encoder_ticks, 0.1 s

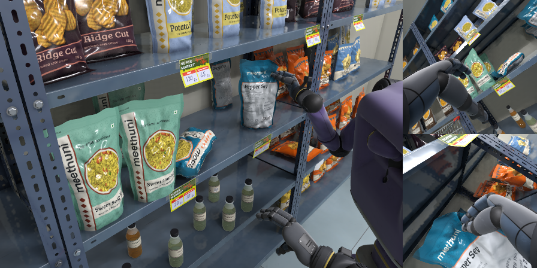R joints 18 23 3 141 -56 -82 134, 433 -467 1154, 88 -41 24, -42 -91 0, 0, tips 16 31 107, 26 43 106, 7 43 106. L joints 24 48 -22 108 -65 14 119, 565 218 974, 63 -57 -53, -41 33 -85, 83, tips 17 11 104, 26 -92 107, 7 -92 107. Torso joints 297. Camera 732 795 1547, 0 -89 -46, -100 0 -1
2253,2311,2083,3647,1413,1119,3568,0,16,31,107,26,43,106,7,43,106,2323,2589,1803,3276,1305,2211,3406,83,17,11,104,26,-92,107,7,-92,107,297

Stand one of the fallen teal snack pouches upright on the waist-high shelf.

2251,2315,2096,3642,1426,1126,3571,0,21,63,91,26,26,96,7,33,101,2323,2589,1803,3276,1305,2211,3406,83,17,11,104,26,-92,107,7,-92,107,297
